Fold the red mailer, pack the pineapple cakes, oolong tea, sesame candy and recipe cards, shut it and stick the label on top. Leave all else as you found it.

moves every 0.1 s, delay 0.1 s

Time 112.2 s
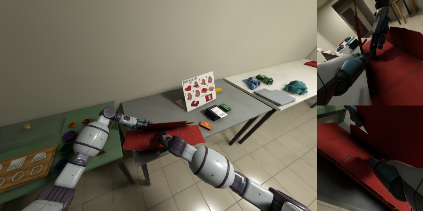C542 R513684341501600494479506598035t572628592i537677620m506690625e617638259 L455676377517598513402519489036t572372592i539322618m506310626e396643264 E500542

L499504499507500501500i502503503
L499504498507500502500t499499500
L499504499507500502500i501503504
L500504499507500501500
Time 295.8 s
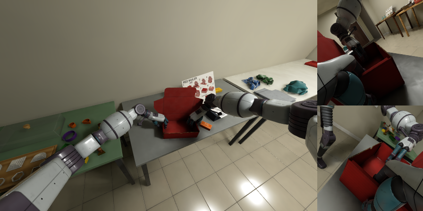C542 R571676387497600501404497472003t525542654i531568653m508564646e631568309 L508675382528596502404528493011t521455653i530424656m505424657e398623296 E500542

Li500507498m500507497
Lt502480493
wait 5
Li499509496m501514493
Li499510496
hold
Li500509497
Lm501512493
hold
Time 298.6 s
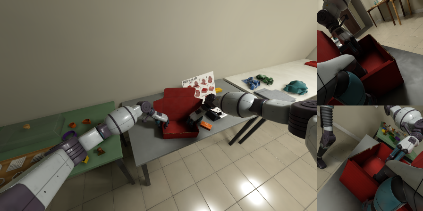C542 R571676387497600500404497472005t525541654i531568653m508564646e631568309 L508676382508600500401508494004t521455654i531431654m507431654e401617303 E500542

R498481499500500501500i500501500m500501500
R499474497t500501499i500501500m500501500
R501467496500501501500t500499499i500503500m501503500
R501464495500501502500t499495499i500508501m500511504
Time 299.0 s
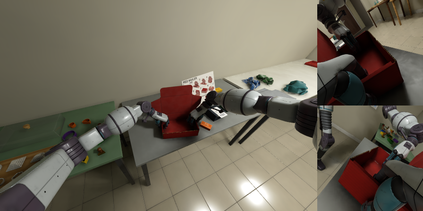C542 R570666386496600501404496472010t525538654i531570653m508566646e635562307 L508676382508600500401508494004t521455654i531431654m507431654e401618303 E500542

R498464495500502503500t497491499i500513501m499515506 L500500500
R494468493500502504500t497491499i499514501m498523507
R488476490501503506500m498516504
R482482487501505508500t498498500m498508502
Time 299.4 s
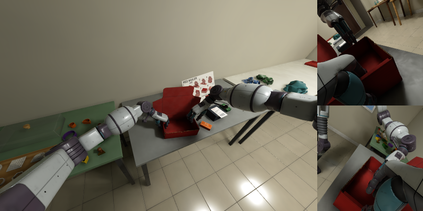C542 R567653384491600502403491475038t523529653i530585655m507588653e641557302 L508676382508600500401508493004t522455654i531430655m507432654e401618303 E500542

R476489485502506510500t499500500
R472492484502507512500m499499501
R472495482502507513500m500498500e513508482
R472495482502507513500m500497500
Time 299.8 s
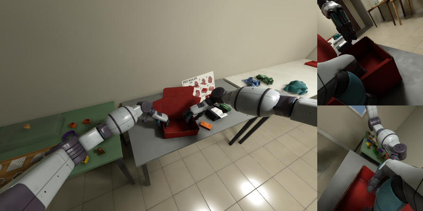C542 R558649378478597506404480483039t522529653i530586655m506589654e646558296 L508676382508600500401508493004t522455654i531430655m507432654e401618303 E500542

R471496483503507512500
R470499483503507512500
R468500484503508513500
R466502485502508513500
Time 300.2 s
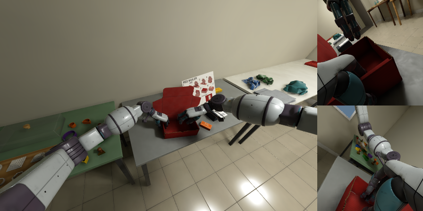C542 R543647371462592513408463493037t522529653i530587655m506587654e651564288 L508676382508600500401508493004t522455654i531430655m507432654e401618303 E500542

R465504487502507513500
R463505488503507513500
R463506488503507513500
R464507488503508513500
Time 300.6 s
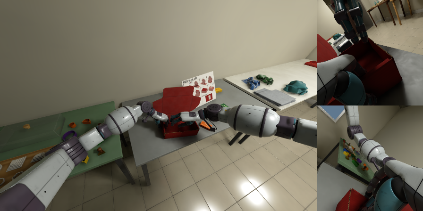C542 R530648367450585519414449500037t522529653i530587655m506586654e651572285 L508676382508600500401508493004t522455654i531430655m507432654e401618303 E500542

R464507488503508513500
R466508489503507512500
R477505493
R491503497501502503500
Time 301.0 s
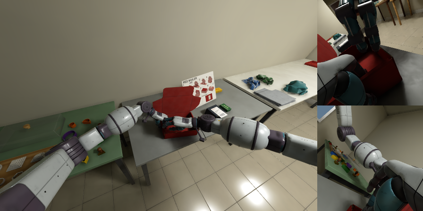C542 R515650362439575527423436506037t522529653i530587655m506586654e648587280 L508676382508600500401508493004t522455654i531430655m507432654e401618303 E500542

hold
hold
hold
R500500500
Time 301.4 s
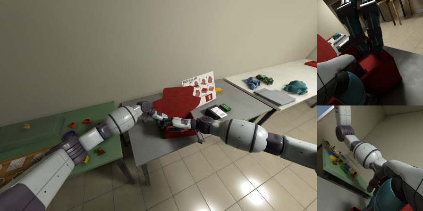C542 R514651362439574528424435506037t522529653i530587655m506586654e647590279 L508676382508600500401508493004t522455654i531430655m507432654e401618303 E500542

Rt505503501i500505501m500501501
Rt535519497i502528500m500517505
Rt559543482i504560489m500548503
Rt559565462i506572474m500584484
Rt527574447i506560467m501580471
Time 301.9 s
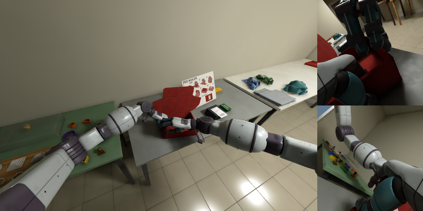C542 R514651362439574528424435506045t556545651i531615655m506606659e647590279 L508676382508600500401508493004t522455654i531430655m507432654e401618303 E500542

Rt495560454i504531477m501552471
Rt481536472i502513488m501520483
Rt488513490i499499501m500504495
Rt496494506i492473522m499475517
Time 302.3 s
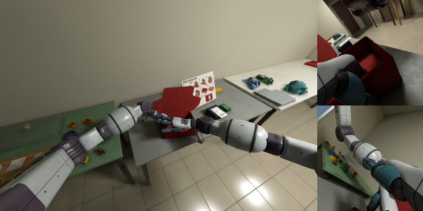C542 R514651362439574528424435506037t580623595i537674623m506686630e647590279 L508676382508600500401508493004t522455654i531430655m507432654e401618303 E500542

Rt494475515i487433535m499416524
Rt482458516i491401527m501379486
Rt467447504i497412509m503399450
Rt465454493i501448497m503451446
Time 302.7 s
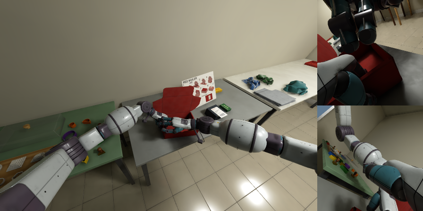C542 R514651362439574528424435506000t563596609i525595659m506580640e647590279 L508676382508600500401508493004t522455654i531430655m507432654e401618303 E500542

Rt474468492i501482496
Rt487485496i500495498m500497491
Rt489496494m500500494
R500504502t495500496i500497499
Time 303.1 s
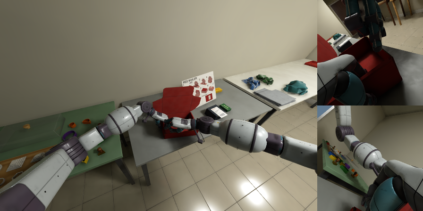C542 R514651362439574528424435506000t534554605i526561654m508554597e647590279 L508676382508600500401508493004t522455654i531430655m507432654e401618303 E500542

R500510505t497501497i500500501
R500514507m500500499
R501513507t499501497i500499500
R501509505t500501498i500497499
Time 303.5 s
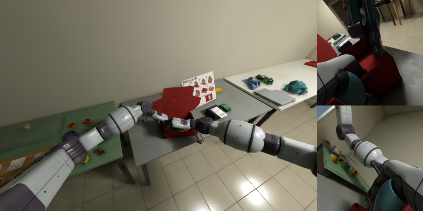C542 R514655364439574528424435506000t530554602i526560653m508555593e645593280 L508676382508600500401508493004t522455654i531430655m507432654e401618303 E500542

R501505502
Ri500500501
Ri500501500
Ri500499500
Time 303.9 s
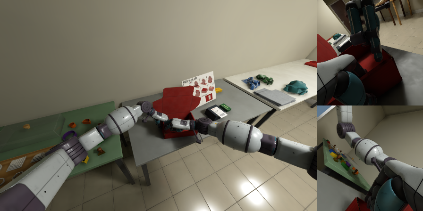C542 R515656365439574528424435506000t530555600i526560654m508555593e645594280 L508676382508600500401508493004t522455654i531430655m507432654e401618303 E500542

R500501500i500499500
R500503500i500501500
R500505500i500501500
R500506501i500499500
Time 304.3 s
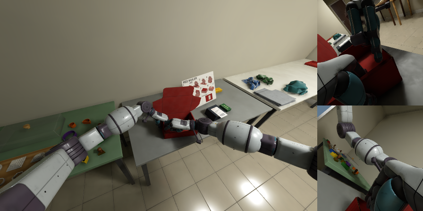C542 R515657365439574528424435506000t530554600i526559653m508555593e645594280 L508676382508600500401508493004t522455654i531430655m507432654e401618303 E500542

R500506501
R500506500i500499500
R500506500i500499500
R500507499i500500501
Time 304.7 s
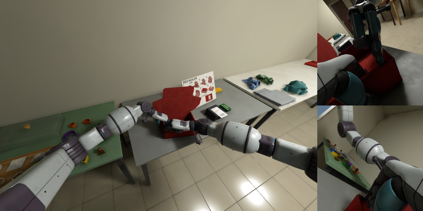C542 R515659365439574528424435506000t530555600i526560654m508555593e644595280 L508676382508600500401508493004t522455654i531430655m507432654e401618303 E500542

R499509500
R499510500i500498499
R499511500i501496499
R499513500
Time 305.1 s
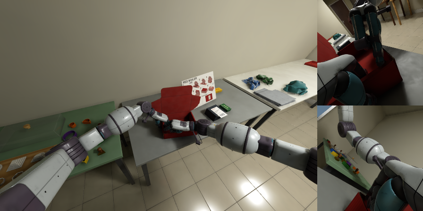C542 R515660366438573528425434506000t530555600i525564655m508555593e643596280 L508676382508600501401508493004t522455654i531430655m507432654e401618303 E500542

R500500501500500500500 L500500501
R499500501i501492498
R498501501i501491497
hold
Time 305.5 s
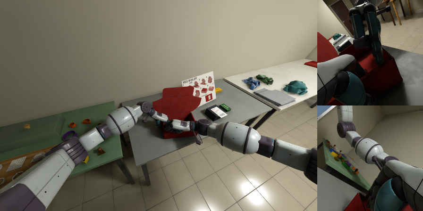C542 R515659365438573528425434506000t530555600i525561654m508555593e643596280 L508676382508600500401508494004t522455654i531430655m507431654e401618303 E500542

Ri501493498
R500503500500500499500
R499503500 Lt500485495m500511493
Lt503475490i499510495m500514492
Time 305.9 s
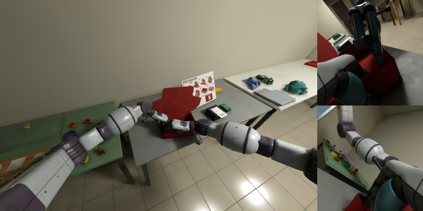C542 R515659366438573528425434506000t530554600i526560654m508555593e644596280 L508676382508600500401508494004t522455654i531430655m507431654e401618303 E500542

R499503499500500499500
Li499510496m501513493
hold
Lt502475491
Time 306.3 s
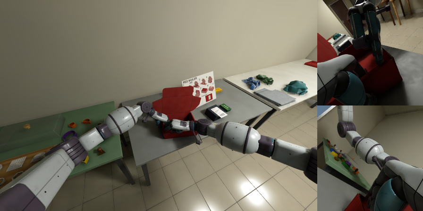C542 R515659366438574528425435506000t530554600i526559653m508555593e644596280 L508676382508600500401508494004t522455653i531430654m506432653e401618303 E500542

hold
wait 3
R499505499
R499506499
R499508499i501496498
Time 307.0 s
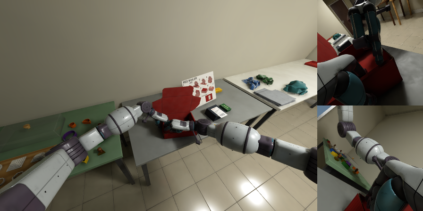C542 R514659366438573528425434506000t530554600i526560654m508555593e644596280 L508676382508600501401508494004t522455653i531430654m506432653e401618303 E500542

R500510499
R500511499i501496499
R500512500i501496499
R500514500
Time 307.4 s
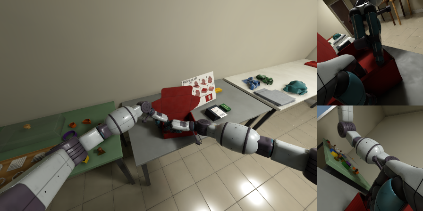C542 R515660366438573528425434506000t530555600i525563655m508555593e643597280 L508677383508600501401508494004t522455654i531430654m506432653e401618304 E500542

R500516501i501492497 L501500501
R500501501500500500500i501490496 L500501501
R498500502500500499500i502488496
Ri502490496
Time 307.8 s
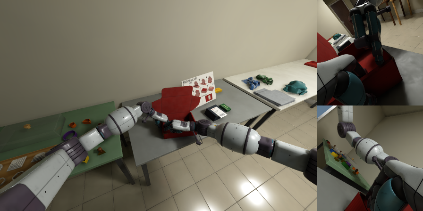C542 R515659366437573528426433506000t530555600i525562654m508555593e643597280 L508676383508600501401508494004t522455653i531430654m506432653e401618303 E500542

R499504501
Ri501492497
Ri501495499
hold
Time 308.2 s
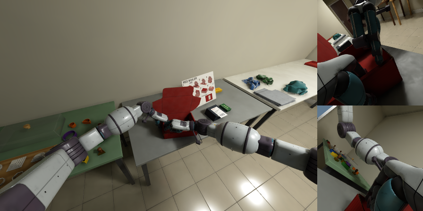C542 R514659366438573528425434505000t530555600i526560654m508555593e643596280 L508676383508600501401508494004t522455653i531430654m506432653e401618303 E500542

R500506500500501499500i502491497
R499506500
R500507500
R500508500
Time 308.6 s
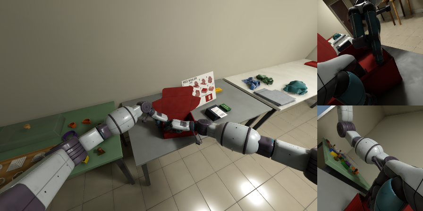C542 R514659366438573529425434506000t530554600i527560654m508555593e644597280 L508676383508600501401508494004t522455653i531430654m506432653e401618303 E500542

R500508500
Ri501490496
R499509500
hold
R500508500
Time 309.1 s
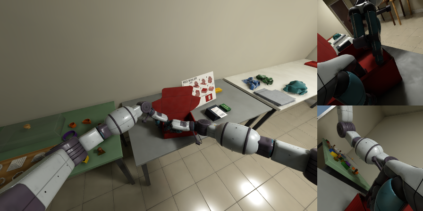C542 R514660366438573529425434506000t530555600i526561654m508555593e643597280 L508677383508600501401508494004t522455653i531430654m506432653e401618304 E500542

R500508501i502489496
hold
Ri502488496
hold
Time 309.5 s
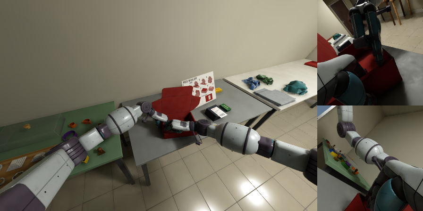C542 R514660366438573528425434506000t530555600i526560654m508555593e643597280 L508676383508600501401508494004t522455653i531430654m506432653e401618304 E500542

hold
Li498500501m499500502
Li497500501m499501502
Ri502489496 Lm499502502
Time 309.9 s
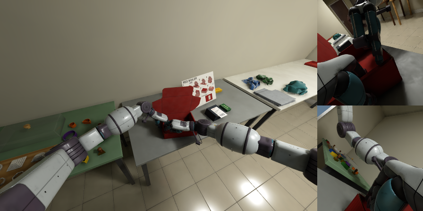C542 R515659366438573529425434506000t530555600i526559654m508555593e643597280 L508676383508600501401508494004t522453653i530428655m506430655e401618304 E500542

Ri502489495 Li498506498m500506499
Ri502489496 Lt503478491i500510497m501511496
hold
Ri502488495
Ri502490496
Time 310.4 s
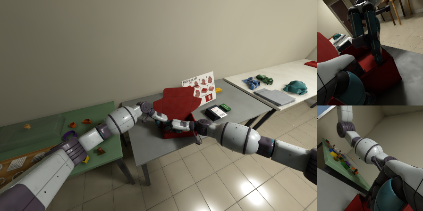C542 R515659366438573529425434506000t530555600i526559654m508555593e644597280 L507677383508600501401508494004t522451653i528427656m505428657e401618303 E500542

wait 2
R500508500 Lt501489496i500505499m500505498
R500507499i501490496 Lt499500500i499500500m500501500
R501504499 Lt500501500i500499500m500499500
R504500499 L501499502
R507493498 L500496501t500500499i500499500m500498500
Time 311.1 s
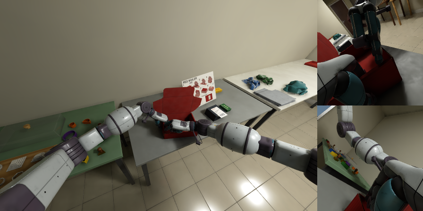C542 R515659366438573529425434506000t530555600i526559653m508555593e644596279 L508676382508600501401508494007t522454653i528426656m505427657e401618303 E500542

R510487498 L500492501i500498500
R512482497500500499500i500498499 L500487500t500504500i500495499m500495499
R513481496i499503501 L501484500t500509500i501494498m501494498
R515481496499502499500 L500481500t500512500i501493499m501492498
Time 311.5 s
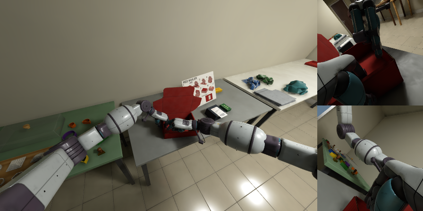C542 R518655364439574529425435506000t530554600i527554652m508555593e647592277 L508673383508600501401508493011t521455653i528424656m505425657e400617303 E500542

R517483496498504499500i500502501 L500478500t500512500i501493499m501492498
R519486494497506499500 L500476499t500512500i501492500m500491499
R521488493496508499500i500501500 L499476498i501493500m500493499
R523492492495510499500i500501500 L496476497
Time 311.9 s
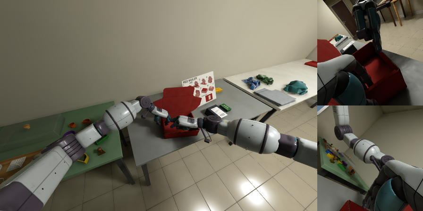C542 R526647362442576530424436513000t530554600i526559654m508555593e655583271 L508663383508600501401508493037t521470653i529413654m506413655e398613305 E500542

R525494492495512498500 L493476497
R525496492495513498500 L488477494
R526497492494513498500i499501500 L485478491
R525497492494513498500 L479480489500498500500e475489491
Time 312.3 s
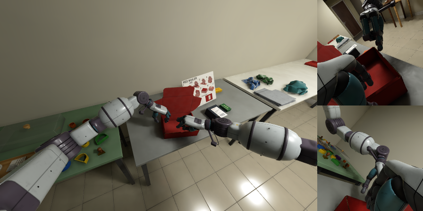C542 R536644360449579534426439528000t530554600i526559654m508555593e660578264 L505654381508600501401508493043t521473653i530410655m506411654e394610305 E500542

R525495492494513497500 L473481487500497499500
R525495492495514497500 L464485485500495499500
R526496492495514498500 L458490482500493498500
R525497491494513498500 L453493481500491498500
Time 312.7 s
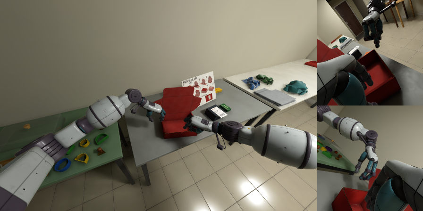C542 R548643357459584536432446549000t530554600i526559653m508555593e666569253 L492645375509600502401509488043t521473653i530410655m506411654e378606296 E500542

R525496492494513497500 L450495481500491498500
R525495494494514497500 L448497481500490498500
R525497494494514497500 L447499480500489498500
R525495494495513497500 L446499480501489498500e456479453
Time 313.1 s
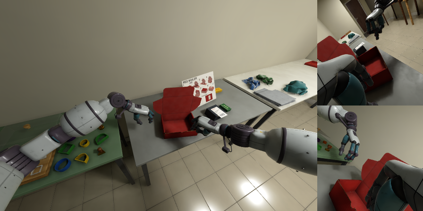C542 R558641354468588536440452564000t530554600i526559653m508555593e669562248 L474643369511599505404512476043t521473653i530410655m506411654e364603284 E500542

R525494493495513498500 L447498480501489497500
R526495493494514498500 L447498479501489497500
R526497493494514497500 L447498479500489498500
R525497494494513497500 L448498480500489498500
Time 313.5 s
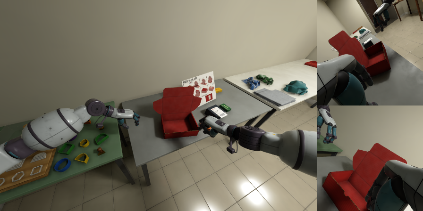C542 R570639351478592534455460580000t530554600i526559653m508555593e671555239 L450642359514599509410517459043t521473653i530410655m506411654e343590258 E500542

R525497494494513497500 L448498481501489498500
R525495494494514497500 L448498481501489498500
R526495493494514497500 L448497480501489498500
R526495493494514497500 L448497480501489498500
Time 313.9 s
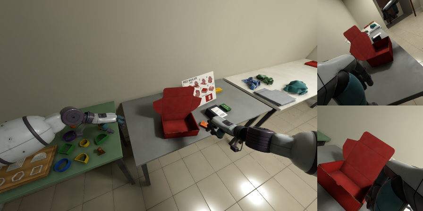C542 R581637348488595529470469590000t530554600i526559653m508555593e672550233 L428641351515598513418520446043t521473653i530410655m506411654e332571240 E500542

R525495494495513497500 L448496480501489497500
R525495495494513497500 L448497480501490497500
R526496495494513497500 L449497481501490498500
R523496496495512497500e499496496 L453497483500490498500e499447480
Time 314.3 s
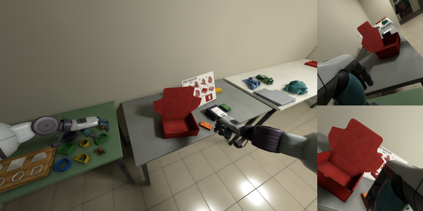C542 R590635346495597524484476596000t530554600i526559653m508555593e673548230 L410639344517597516427524436043t521473653i530410655m506411654e328550231 E500542

R520497496495511498500 L458497484500491498500
R516498497496509498500 L464498487500492499500
R509498498 L477499491500495500500
L494501497
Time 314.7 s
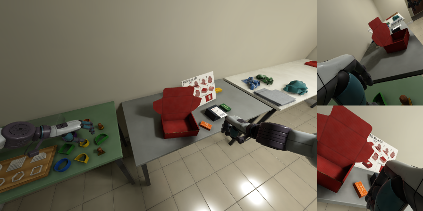C542 R600634343501599517500483599000t530554600i526559653m508555593e673546228 L391638338517597520437526426043t521473653i530410655m506411654e328531222 E500542

hold
hold
hold
hold
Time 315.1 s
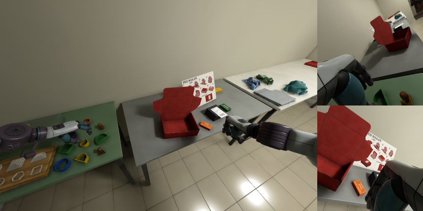C542 R600634343501599517500483599000t530554600i526559653m508555593e673546227 L390638337516597520438526426043t521473653i530410655m506411654e328531221 E500542

Rt500502505i499508502m500500502
Rt498494529i498526505m499504521
Rt494468551i498551504m498520546
Rt492438546i502555501m498558556
